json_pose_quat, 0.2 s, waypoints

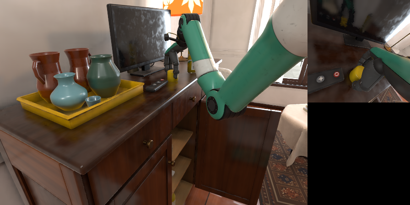R 571 -417 1089, 0 0 -100, 76 -65 0, 56, tips 22 19 154, 30 97 155, 6 94 155. Camera 179 407 1312, 49 -78 -39, -86 -51 -4
{"arm": {"position": [0.571, -0.417, 1.089], "rotation": [0.001, 0.908, 0.418, -0.001], "gripper": 0.056, "thumb": [0.022, 0.019, 0.154], "index": [0.030, 0.097, 0.155], "middle": [0.006, 0.094, 0.155]}}

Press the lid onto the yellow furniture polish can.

{"arm": {"gripper": 0.048, "thumb": [0.022, 0.022, 0.154], "index": [0.030, 0.091, 0.155], "middle": [0.006, 0.089, 0.155]}}
